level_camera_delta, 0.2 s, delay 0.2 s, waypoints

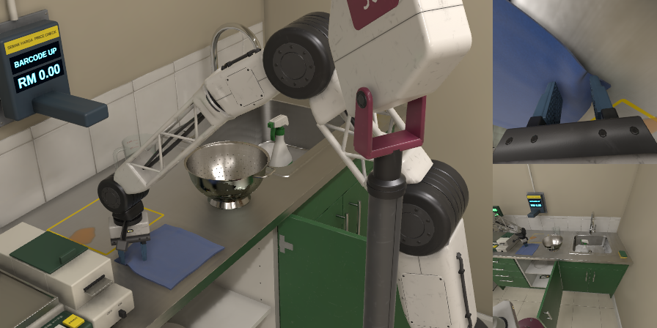R -326 983 1427, 0 100 0, -98 0 -18, 42. Camera 1909, -2 46 89, 100 4 0

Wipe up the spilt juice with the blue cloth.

R492502498500500500480
